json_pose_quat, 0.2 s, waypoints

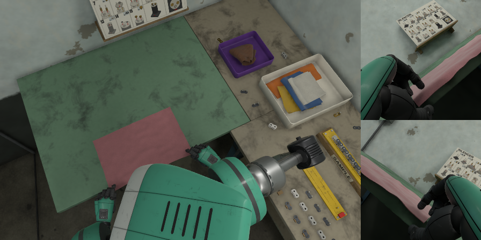R 282 -203 821, 66 39 -64, 56 32 76, 17, tips 15 25 124, 15 69 126, 7 44 74, -10 40 66, -21 39 60. L 282 163 821, 66 -38 -64, -56 32 -77, 17, tips 15 -24 124, 15 -70 126, 6 -43 74, -10 -40 66, -21 -39 60. Base. Camera -14 -11 2042, 35 -17 -92, -44 -90 0
{"right": {"position": [0.282, -0.203, 0.821], "rotation": [0.210, 0.452, 0.786, 0.366], "gripper": 0.017, "thumb": [0.015, 0.025, 0.124], "index": [0.015, 0.069, 0.126], "middle": [0.007, 0.044, 0.074], "ring": [-0.010, 0.040, 0.066], "little": [-0.021, 0.039, 0.060]}, "left": {"position": [0.282, 0.163, 0.821], "rotation": [0.212, -0.455, 0.784, -0.365], "gripper": 0.017, "thumb": [0.015, -0.024, 0.124], "index": [0.015, -0.070, 0.126], "middle": [0.006, -0.043, 0.074], "ring": [-0.010, -0.040, 0.066], "little": [-0.021, -0.039, 0.060]}, "base": [0.000, 0.000, 0.000]}

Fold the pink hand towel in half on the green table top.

{"right": {"position": [0.289, -0.200, 0.821], "rotation": [0.211, 0.452, 0.786, 0.365], "index": [0.014, 0.069, 0.126], "ring": [-0.010, 0.041, 0.066]}, "left": {"position": [0.288, 0.159, 0.821], "rotation": [0.211, -0.455, 0.784, -0.365], "little": [-0.021, -0.039, 0.059]}}
